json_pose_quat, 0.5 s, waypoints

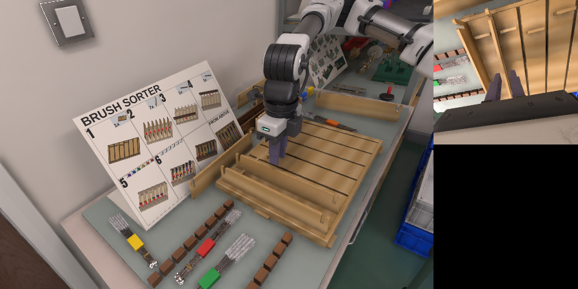R 540 248 926, 1 0 -100, 0 -100 0, 20. Base. Camera 312 673 1308, 58 -57 -58, -75 -65 -10
{"arm": {"position": [0.540, 0.248, 0.926], "rotation": [0.001, -1.000, 0.000, -0.004], "gripper": 0.020}, "base": [0.000, 0.000, 0.000]}

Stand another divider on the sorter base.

{"arm": {"position": [0.526, 0.056, 0.941], "rotation": [0.000, -1.000, -0.014, -0.002]}}
